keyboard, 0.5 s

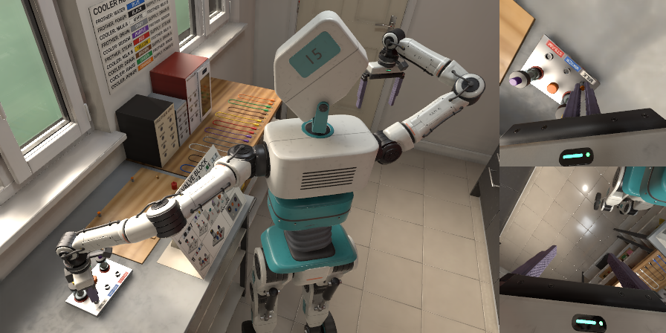R 518 739 1267, 0 100 0, -98 0 -19, 128. L -472 1099 630, 0 100 0, 46 0 -89, 11. Base. Camera 1156, 2 65 76, 100 -3 0

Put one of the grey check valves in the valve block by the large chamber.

L> f12 x10
